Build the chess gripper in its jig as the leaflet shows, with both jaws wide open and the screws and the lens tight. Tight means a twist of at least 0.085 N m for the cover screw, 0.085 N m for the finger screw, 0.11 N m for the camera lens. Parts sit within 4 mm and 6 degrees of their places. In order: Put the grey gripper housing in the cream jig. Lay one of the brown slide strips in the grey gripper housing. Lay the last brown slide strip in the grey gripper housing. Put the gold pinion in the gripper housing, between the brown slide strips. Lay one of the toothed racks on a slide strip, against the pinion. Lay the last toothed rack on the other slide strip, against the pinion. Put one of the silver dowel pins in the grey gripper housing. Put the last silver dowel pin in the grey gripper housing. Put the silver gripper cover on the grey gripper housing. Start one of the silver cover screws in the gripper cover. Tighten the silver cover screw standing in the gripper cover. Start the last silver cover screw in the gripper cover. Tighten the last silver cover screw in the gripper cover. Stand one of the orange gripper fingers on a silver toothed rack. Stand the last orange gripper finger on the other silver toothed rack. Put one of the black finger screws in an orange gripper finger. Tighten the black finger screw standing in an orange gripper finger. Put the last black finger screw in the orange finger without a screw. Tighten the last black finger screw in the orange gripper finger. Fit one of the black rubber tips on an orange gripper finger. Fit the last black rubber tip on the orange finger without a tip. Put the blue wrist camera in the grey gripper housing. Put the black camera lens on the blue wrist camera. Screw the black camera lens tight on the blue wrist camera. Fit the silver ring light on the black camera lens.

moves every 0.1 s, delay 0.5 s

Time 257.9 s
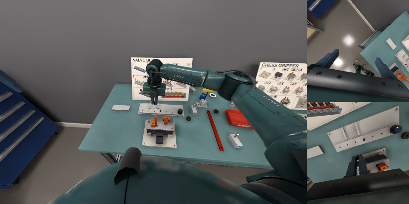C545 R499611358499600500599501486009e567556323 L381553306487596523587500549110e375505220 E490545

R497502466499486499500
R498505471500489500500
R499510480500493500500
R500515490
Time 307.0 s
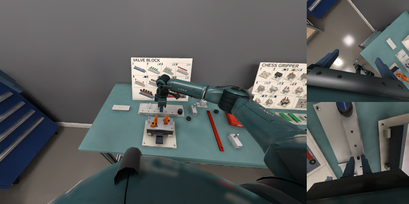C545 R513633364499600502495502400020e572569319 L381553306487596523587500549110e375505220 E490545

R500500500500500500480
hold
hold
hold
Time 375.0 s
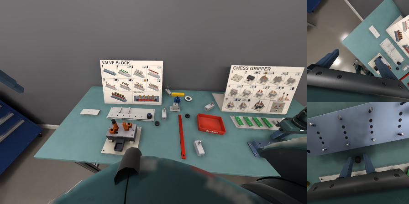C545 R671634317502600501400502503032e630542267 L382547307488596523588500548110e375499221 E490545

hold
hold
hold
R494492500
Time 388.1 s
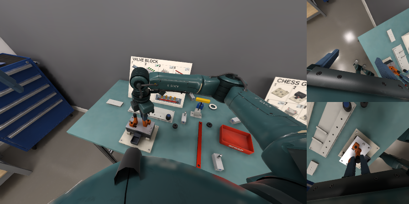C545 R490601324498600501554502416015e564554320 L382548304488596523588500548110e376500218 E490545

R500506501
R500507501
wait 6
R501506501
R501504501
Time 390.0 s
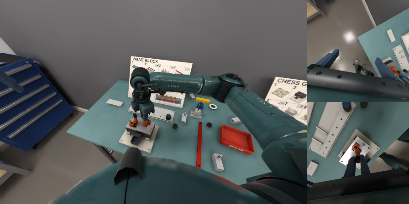C545 R490601324498600501554502416015e564554319 L382548304488596523588500548110e376500218 E490545

R500497500
hold
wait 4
R500501499
R501504499500500500515
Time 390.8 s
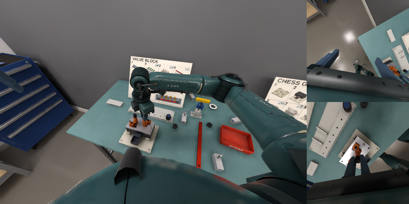C545 R490601324498600501554502416015e564554319 L382548304488596523588500548110e376500217 E490545

R501505500500500500509
hold
hold
hold
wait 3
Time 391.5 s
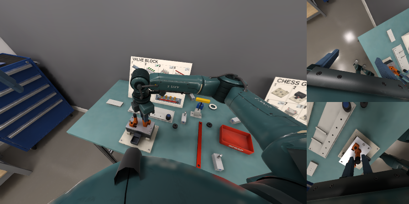C545 R490602324498600501554502416024e564554319 L382548304488596523588500548110e376500218 E490545

R500498500
R500495499
R500489500
R502485502499501500506
R510484506499505500500
R519486510499511499515
R530488515498516499500
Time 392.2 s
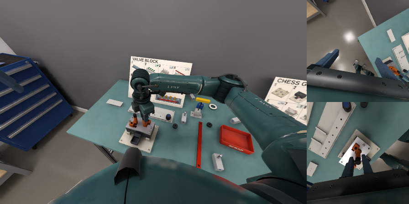C545 R490602324498600501554502416024e564554319 L382548304488596523588500548110e376500218 E490545

R537490518497520499521
R541492521497523499500
R543493523498525498508
R545494523498527497500
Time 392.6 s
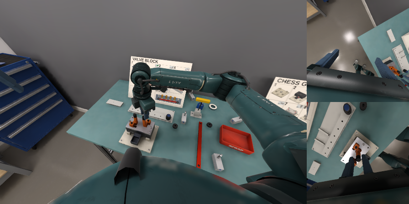C545 R492596326498600501552501414024e565552320 L382548304488596523588500548110e376500218 E490545

R546496523497529497500
R548497524497530497500
R550499525498531496500
R549500525498531496500
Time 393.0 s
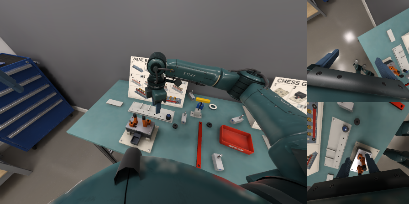C545 R507592333499600497525498403045e578550317 L382548304488596523588500548110e375500218 E490545

R549500525498531495500
R549501525498531495500
R548503525498530495500
R548507524498528495500
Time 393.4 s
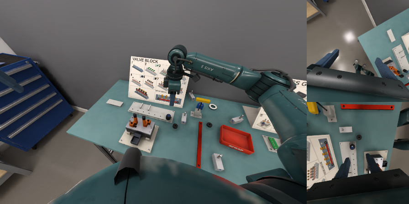C545 R527590342501600493482494402048e591548313 L382548304488596523588500548110e376500218 E490545

R549510524499527494500
R548513524499525494500
R545516524498523494500
R538519520499519495500
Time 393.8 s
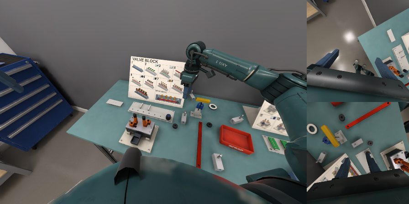C545 R549590352504599489439493421048e598547308 L382548304488596523588500548110e376500218 E490545

R530520516500514496500
R517521510500508498500
R506522504
R501522501
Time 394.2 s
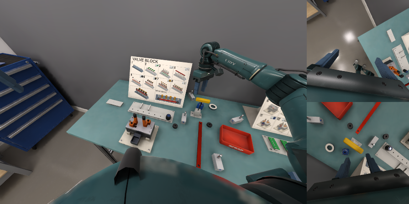C545 R569593362505599484412497452048e600546307 L382548304488596523588500548110e375500218 E490545

R500521499
R500522498
R501522499
R500518499
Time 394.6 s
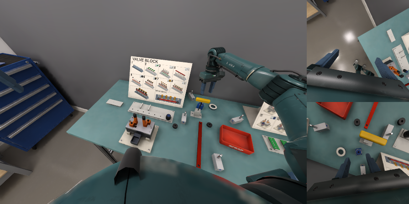C545 R582602369506598480404501473048e597548309 L382548304488596523588500548110e375500218 E490545

R499512499
hold
R500501500
hold
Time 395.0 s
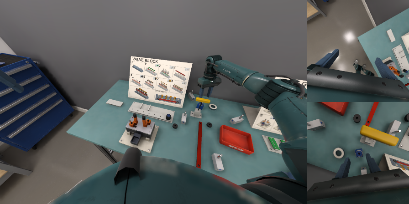C545 R583611369507598481404501473048e597552308 L382548304488596523588500548110e376500218 E490545

hold
hold
hold
hold
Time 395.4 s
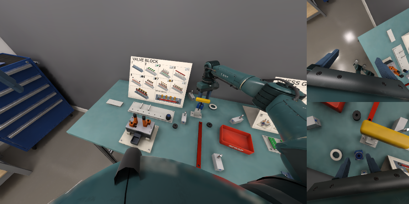C545 R583617368507598481404501473048e596554308 L382548304488596523588500548110e376500218 E490545

R499504500500502499500
R498508500499504499500
R498514500499505500500
R498517499499506500500
R499517499
R500514500
R501512500
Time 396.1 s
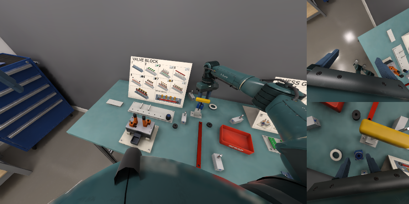C545 R583618368507598481403502475048e596555308 L382548304488596523588500548110e376500218 E490545

R500511500
R500508501500500500500
R500504500
R500502500
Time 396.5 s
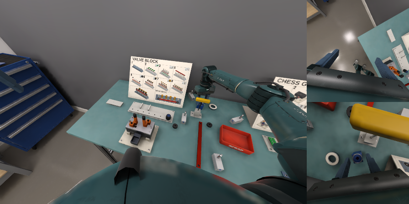C545 R582625368506598479402502481048e593557309 L382548304488596523588500548110e376500218 E490545

hold
hold
R500500500500500500460
R500500500500500500460
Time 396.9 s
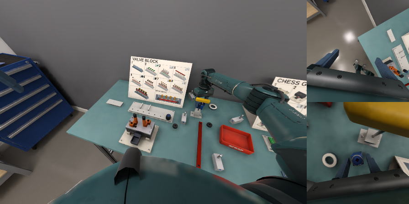C545 R582629368506598479402502481048e591559309 L382548304488596523588500548110e376500218 E490545

R500500500500500500460
R500500500500500500466
hold
hold
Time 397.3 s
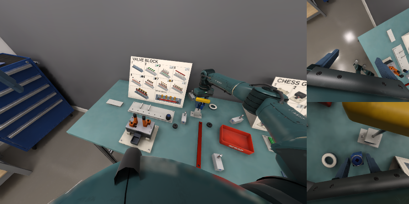C545 R582629368506598479402502481047e591559309 L382548304488596523588500548110e376500218 E490545

hold
hold
R500495500
R500490500
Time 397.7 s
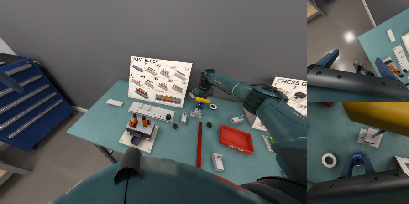C545 R582629368506598479402502481029e591559309 L382548304488596523588500548110e376500218 E490545

R501481501
R501473501
R499464500
R498460499
R499459500
R500460500
R498462499
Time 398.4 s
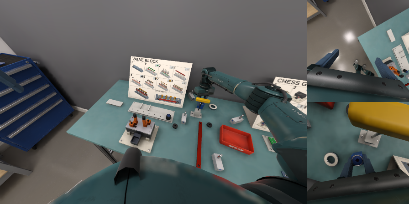C545 R582625368506598479402502481029e593558309 L382548304488596523588500548110e376500218 E490545

R496463496500497501500
R490468486501491502500
R483474475502484503500
R476478465503478504500e525489482
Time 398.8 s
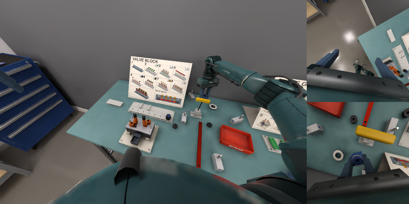C545 R582608368506598479402502481029e596551309 L382548304488596523588500548110e376500218 E490545

R470481459503473505500e523487482
R465485457502470505500
R462488459502468505500
R460492463503467504500
